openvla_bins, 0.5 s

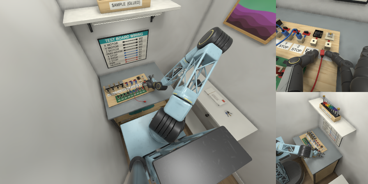R 88 -118 1100, -49 -23 84, 81 -49 33, 21, tips 0 -23 176, 30 125 157, 0 21 178, -30 125 157. Base. Camera 901, 0 -54 -84

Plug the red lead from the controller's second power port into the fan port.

129 130 131 128 128 128 16 128 131 128 128 128 128 128 125 129 128 128 128 128 128 128
